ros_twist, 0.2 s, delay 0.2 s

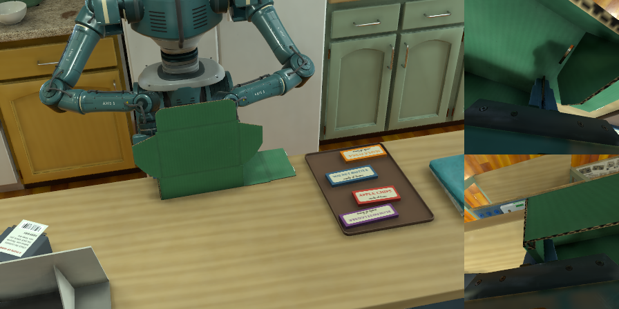R 471 -129 891, 45 1 -89, -2 100 0, 9. L 496 96 878, 31 6 -95, -24 97 -2, 3. Base. Camera 1850 -114 1938, -80 12 -59, 18 98 -4

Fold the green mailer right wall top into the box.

right_twist: {linear: {x: 0.000, y: 0.000, z: 0.034}, angular: {x: 0.00, y: 0.00, z: 0.00}}
right_gripper: {position: 0.005}
left_twist: {linear: {x: 0.000, y: 0.000, z: 0.000}, angular: {x: 0.01, y: 0.00, z: -0.03}}
left_gripper: {position: 0.043}
cmd_vel: {linear: {x: 0.000, y: 0.000}, angular: {z: 0.00}}
